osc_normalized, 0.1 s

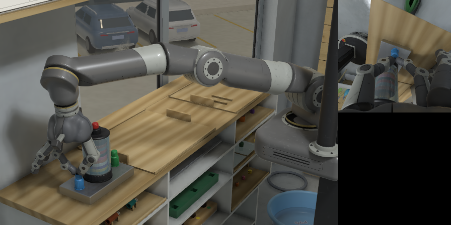R 448 620 91, 2 -14 -99, 94 33 -2, 1, tips 0 -12 174, 30 109 168, 0 12 177, -30 109 168. Base. Camera -487 1555 812, 52 -76 -39, -82 -57 1

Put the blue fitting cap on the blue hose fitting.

[-0.010, 0.011, 0.031, 0.001, -0.001, 0.007, 0.04, 0.000, -0.171, 0.015, 0.000, 0.030, -0.020, 0.000, 0.189, 0.014, 0.000, 0.026, -0.020, 0.000, 0.000, 0.000]
